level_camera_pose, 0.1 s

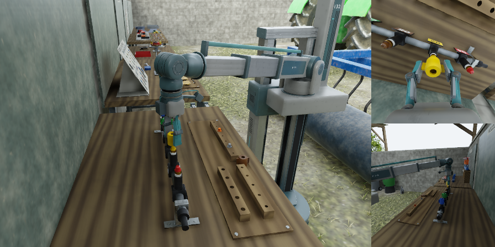R -45 384 735, 0 100 1, 50 1 -86, 49. Camera 568, 0 41 91, 100 1 0
R489596434500600501550501414049

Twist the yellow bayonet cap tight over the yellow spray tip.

R489597434500600500550501413039
